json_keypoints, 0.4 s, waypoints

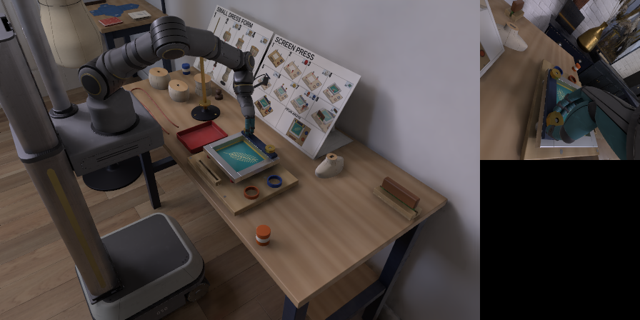R 437 -202 78, 1 1 -100, -49 -87 -1, 23, tips 12 20 104, 18 55 105, 4 57 105. Base. Camera -128 -1003 762, 42 64 -64, 83 -55 0
{"arm": {"points": [435.0, -202.9, 197.9, 447.2, -183.2, 78.2, 425.9, -220.6, 77.6], "thumb": [12.0, 20.4, 104.0], "index": [18.5, 55.1, 105.0], "middle": [3.8, 57.0, 105.0]}, "base": [0.0, 0.0, 0.000]}

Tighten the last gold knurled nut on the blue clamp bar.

{"arm": {"points": [435.2, -201.1, 197.3, 456.3, -192.4, 77.3, 413.7, -210.0, 77.4], "thumb": [12.2, 18.0, 104.2], "index": [18.5, 56.3, 105.0], "middle": [3.7, 58.1, 105.1]}, "base": [0.0, 0.1, 0.000]}
